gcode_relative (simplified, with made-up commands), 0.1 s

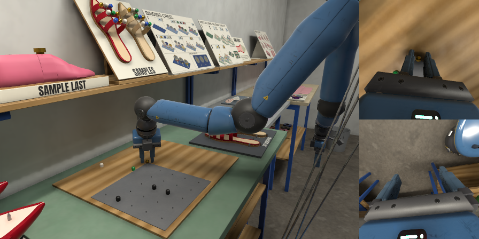R 101 -538 647, 0 0 -100, 0 100 0, 94. L 632 246 847, 23 -25 -94, -74 -67 0, 25. Base. Camera 82 894 1243, 51 -81 -28, -85 -53 0

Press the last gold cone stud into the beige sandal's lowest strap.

T2 G91 G1 X0.0 Y0.0 Z0.0 A0.0 B0.0 C0.0 S2.6
